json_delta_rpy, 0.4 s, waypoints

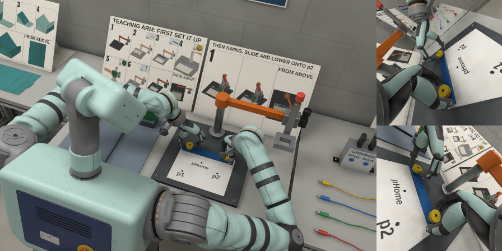R 492 -260 863, 0 0 -100, 85 52 0, 44, tips 12 11 104, 18 68 105, 3 68 105. L 492 -123 864, -1 0 -100, -38 93 0, 45, tips 13 -11 105, 18 -68 105, 3 -68 105. Base. Camera -292 -337 1753, 69 20 -70, 34 -94 6

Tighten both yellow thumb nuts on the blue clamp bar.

{"right": {"position": {"x": 0.0, "y": -0.1, "z": 0.0}, "thumb": {"thumb_x": 0.0, "thumb_y": -0.2, "thumb_z": 0.0}, "index": {"index_x": -0.1, "index_y": 0.0, "index_z": 0.4}, "middle": {"middle_x": 0.0, "middle_y": -0.1, "middle_z": 0.0}}, "left": {"position": {"x": 0.2, "y": -0.3, "z": -2.6}, "rotation": {"roll": 0.1, "pitch": 0.0, "yaw": 2.8}, "grip": 0.41, "thumb": {"thumb_x": 0.0, "thumb_y": -6.0, "thumb_z": 0.0}, "index": {"index_x": 0.0, "index_y": 6.3, "index_z": 0.0}, "middle": {"middle_x": 0.0, "middle_y": 6.3, "middle_z": 0.0}}, "base": {"forward": 0.1, "left": -0.2, "turn_left": 0.0}}
